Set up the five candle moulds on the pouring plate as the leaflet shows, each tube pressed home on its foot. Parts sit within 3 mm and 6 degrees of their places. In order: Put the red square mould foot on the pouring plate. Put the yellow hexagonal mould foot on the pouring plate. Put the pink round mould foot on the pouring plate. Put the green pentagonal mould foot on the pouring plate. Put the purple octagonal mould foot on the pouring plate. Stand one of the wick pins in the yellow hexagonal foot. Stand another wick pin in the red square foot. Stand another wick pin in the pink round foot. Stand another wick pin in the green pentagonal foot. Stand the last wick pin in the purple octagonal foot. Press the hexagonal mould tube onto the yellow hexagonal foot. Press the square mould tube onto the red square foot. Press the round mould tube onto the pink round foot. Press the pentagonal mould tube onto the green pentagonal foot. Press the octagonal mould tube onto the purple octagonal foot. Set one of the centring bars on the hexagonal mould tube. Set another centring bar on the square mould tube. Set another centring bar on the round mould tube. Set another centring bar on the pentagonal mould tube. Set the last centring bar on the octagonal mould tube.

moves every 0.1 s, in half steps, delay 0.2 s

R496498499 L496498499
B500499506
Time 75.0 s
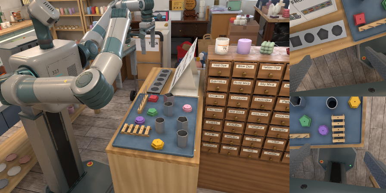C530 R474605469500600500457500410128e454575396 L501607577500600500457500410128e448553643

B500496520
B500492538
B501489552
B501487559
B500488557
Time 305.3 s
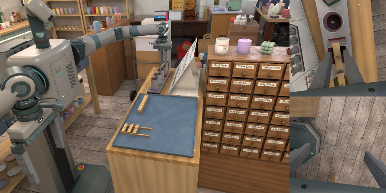C530 R419621367500600500481500402128e352589330 L527653627500600500405500532028e445595648

hold
L498488499
L498474499
L496448491
L492428477
L484424444
L477434409
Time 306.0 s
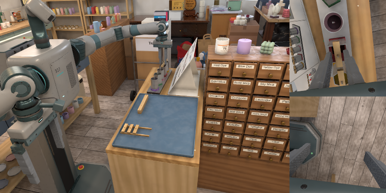C530 R419621367500600500481500402128e352589330 L527648627500600500405500532027e445594648

L465456381
L455480366
L452500361500498500500
L451514359
L453522357498498501500
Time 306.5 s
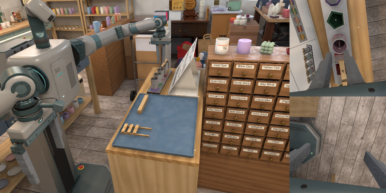C530 R419621367500600500481500402128e352589330 L522639607500600500405500532027e448593646

L455524358498498501500e549510470
Re502500499 L457524358498498501500
L457522358
L456520356498498501500
L454520355498498501500
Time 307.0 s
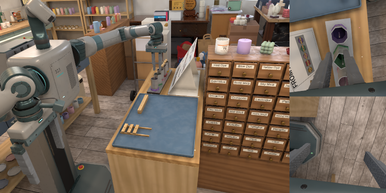C530 R419621367500600500481500402128e352589330 L513643579501600501405500531027e456595641

L453518357
L453518359499498502500
L456518360
L458518361499498502500
L458518361498498499500
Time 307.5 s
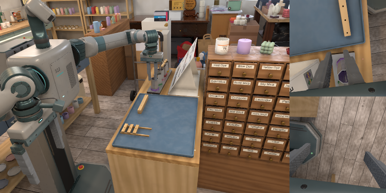C530 R419621367500600500481500402128e352589330 L504647551500600501404500530027e471597629

L457518358498498499500e580504387
L455520360498498499500e576486384
Re504500499 L453518359e572486376
L454520362498498499500e565496372
Re500492500 L456520362
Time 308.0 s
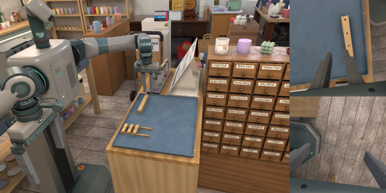C530 R419621367500600500481500402128e352589330 L496651522500600501404500528027e488599607

L455524364498498501500
L454520362
L450520361500498500500
L452518361500498500500
L454520370
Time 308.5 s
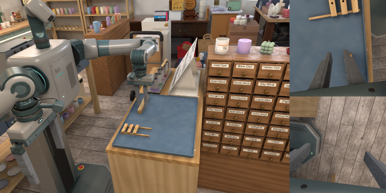C530 R419621367500600500481500402128e352589330 L487655494500600500404500527027e499599580

L459524383
L468532409
L480538437
L489536464
L494526484
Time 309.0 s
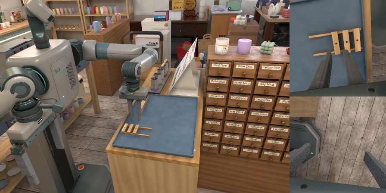C530 R419621366500600500481500402128e352589330 L479661470500600501403499526027e503602552

hold
hold
hold
hold
hold
L499500504
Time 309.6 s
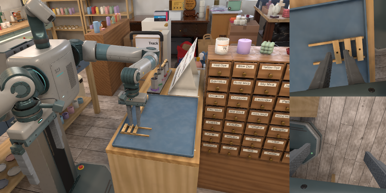C530 R419621367500600500481500402128e352589330 L478665467500600500403500526027e502606548

L498500506
hold
hold
L499498504
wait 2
L499502502498498499492
L501510502
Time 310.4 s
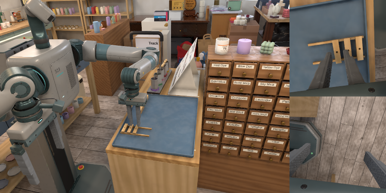C530 R419621367500600500481500402128e352589330 L478665467500600500403500526027e502606548

L501520502
L501530502
L501534502
L500532500
L500526500
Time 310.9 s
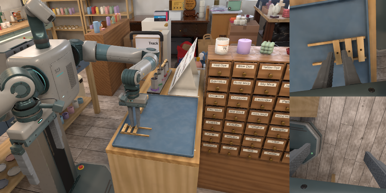C530 R419621367500600500481500402128e352589330 L479668467500600500403500525019e502608549

L498518501
L497512503
hold
hold
L499498502
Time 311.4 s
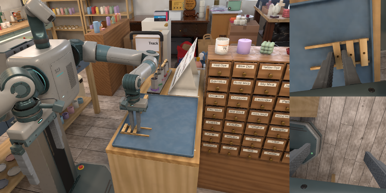C530 R419621367500600500481500402128e352589330 L479673467500600500403500525019e501611549

hold
hold
L499498502500500500481
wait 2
L498498501
L498492501
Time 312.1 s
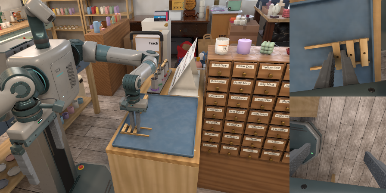C530 R419621367500600500481500402128e352589330 L479673467500600500403500525015e501612549

L497482503
L500468515
L507456537
L513452568
L523454601
L528456628500502500500
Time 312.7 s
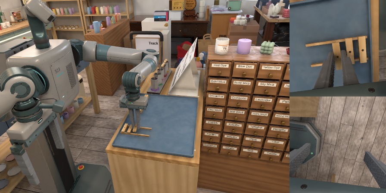C530 R419621367500600500481500402128e352589330 L479670469500600500403500525015e502609551

L532458643
L534458646
L534458644502502501500
L535458640
L535458642
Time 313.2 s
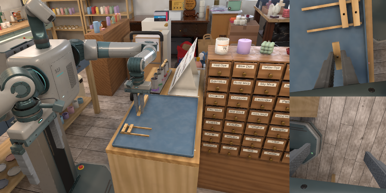C530 R419621367500600500481500402128e352589330 L485661492500600499403500526015e500604576

L537460642500502500500
L536462644
L536464644500504500500
L534462646
L534462646
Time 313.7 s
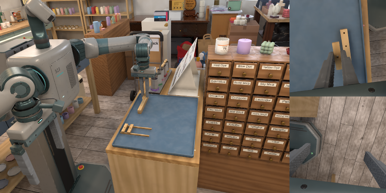C530 R419621367500600500481500402128e352589330 L493653520500600499404500527015e489598605

L532462645502502501500
L532462643
L534464644502504501500
L534464644
L534462644
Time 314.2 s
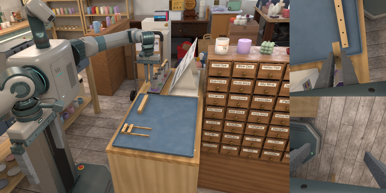C530 R419621367500600500481500402128e352589330 L500646549500600499404500529015e472595628

L534462644501502498500
L534462644
L532466643501502498500
L531472647
L529488640502502499500
